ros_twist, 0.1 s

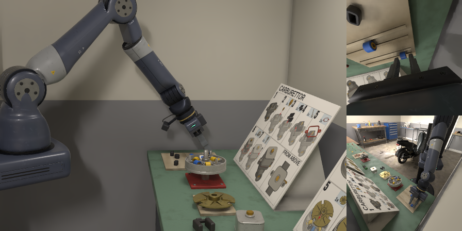R 648 -116 855, 47 -28 -84, 51 86 -1, 27. Camera -357 -1246 1276, 59 78 -20, 80 -60 2

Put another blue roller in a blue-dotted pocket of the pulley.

twist: {linear: {x: 0.000, y: 0.000, z: 0.000}, angular: {x: 0.00, y: 0.00, z: 0.00}}
gripper: {position: 0.008}
